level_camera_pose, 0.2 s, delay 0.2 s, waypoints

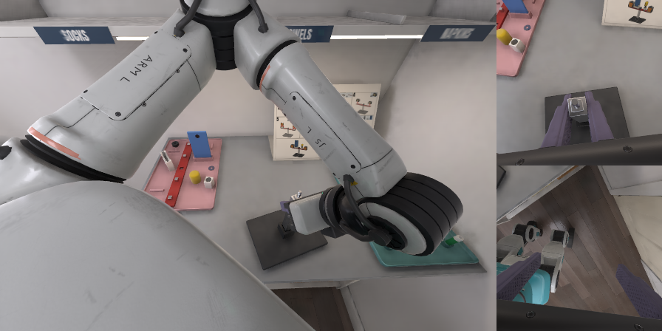R 337 251 -78, -11 99 -13, 80 0 -60, 128. L 105 360 223, -19 82 54, 95 0 32, 22. Base. Head 38 45. Camera 1359, 0 71 71, 100 0 0
R584563230489599487580500440128 L526590306481582554595500532022 B500500500 E500500

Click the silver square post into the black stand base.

L527591306482582554595500532000 E500499
